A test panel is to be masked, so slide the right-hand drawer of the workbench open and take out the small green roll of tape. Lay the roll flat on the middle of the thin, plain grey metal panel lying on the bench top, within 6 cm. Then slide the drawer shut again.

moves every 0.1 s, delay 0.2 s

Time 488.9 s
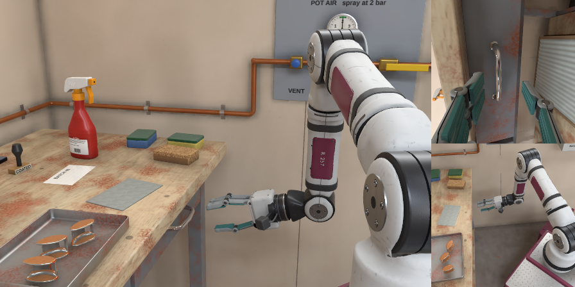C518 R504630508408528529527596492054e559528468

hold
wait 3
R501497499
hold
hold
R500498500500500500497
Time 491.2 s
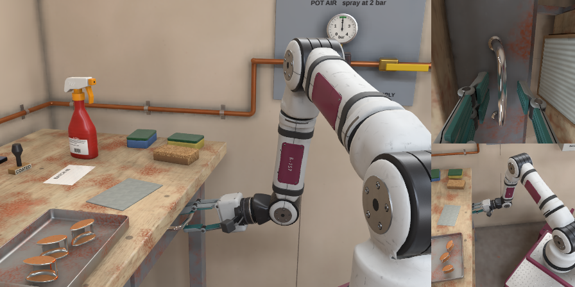C518 R485633510409528529527596491041e548532468

hold
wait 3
R502499499
R503499499
R506499498
R510499497
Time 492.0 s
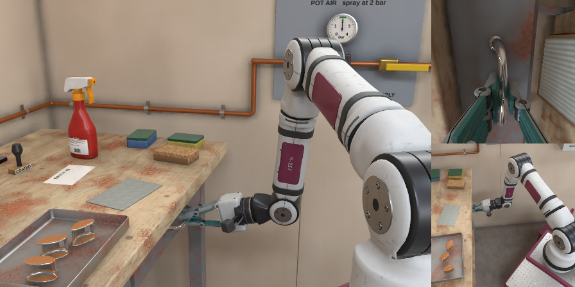C518 R485633510409528529527596492011e548532468

R514499496
R518499494
R521499493
R522499493
R521499493
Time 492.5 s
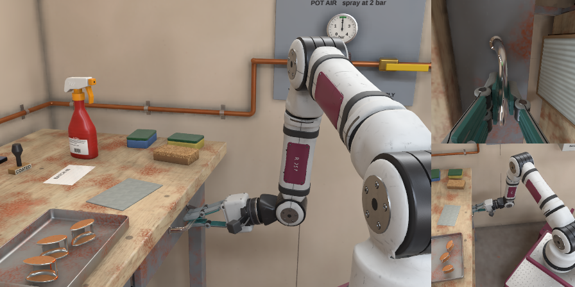C518 R490633509409528529527596492010e551531468

R520499493
R520499493
R521499493
R521499493
R520499493
